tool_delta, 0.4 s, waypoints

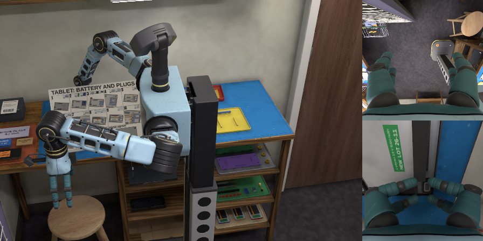R -486 1368 1917, -5 100 -1, 19 0 -98, 15, tips 19 -16 109, 19 16 109, -19 15 109, -19 -15 109. L -336 938 958, 0 100 0, -16 0 99, 112, tips 19 66 131, 19 -66 131, -19 -66 131, -19 66 131. Base. Camera 2227, 0 59 81, 100 -1 0

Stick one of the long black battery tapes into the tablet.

R500499497500500500501t500499501i500500500m500500500r500500500 L500500500500500500500 B500500500
